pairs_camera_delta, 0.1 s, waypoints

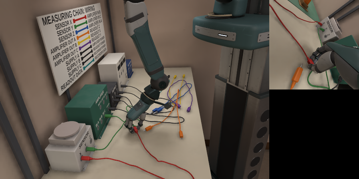R 5 172 902, -2 80 60, -89 26 -38, 14, tips 15 34 125, 24 67 126, 6 59 126. Base. Camera 567, -9 -89 -44

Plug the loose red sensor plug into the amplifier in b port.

position x=+1 y=+1 z=+3 rotation rx=+0.1 ry=-0.6 rz=-0.8 grip=-14 thumb thumb_x=+2 thumb_y=+21 thumb_z=-9 index index_x=-1 index_y=-8 index_z=-3 middle middle_x=-1 middle_y=-11 middle_z=-6 | base forward=+0 left=+0 turn_left=-0.1
